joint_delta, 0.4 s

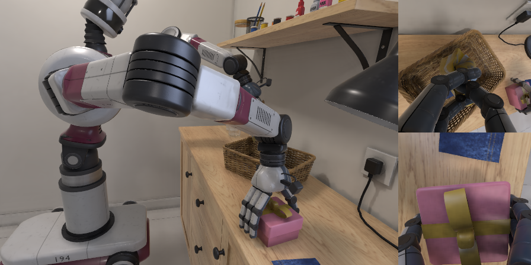R joints 121 57 52 94 89 72 27, 581 -427 28, 2 -17 -98, -99 -14 0, 125, tips 0 -72 145, 23 71 146, 0 71 147, -23 71 147. L joints 136 -4 48 70 -50 -37 137, 711 -106 213, 42 -35 -84, -23 -93 27, 0, tips 0 -7 139, 23 15 139, 0 -19 153, -23 15 139. Torso joints 149. Camera 289 -844 391, 22 93 -28, 98 -22 3

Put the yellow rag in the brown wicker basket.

R500500500500500500500492t500505500i500494500m500496499r500495500 L500500500500500500500501t500484488i500500500m500537484r500500500
